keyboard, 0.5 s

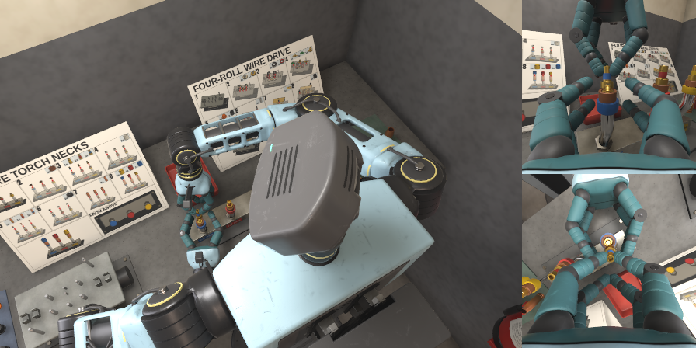R -184 922 442, 1 98 -17, -100 1 0, 4, tips 18 -8 131, 19 13 131, -19 6 130, -19 -4 130. L -183 960 420, -11 -22 97, 99 0 11, 42, tips 19 29 131, 19 -30 132, -19 -29 131, -19 29 131. Base. Camera 1079, -2 86 50, 100 2 0

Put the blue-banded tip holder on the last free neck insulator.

R> r9 i1 x4 L> x1
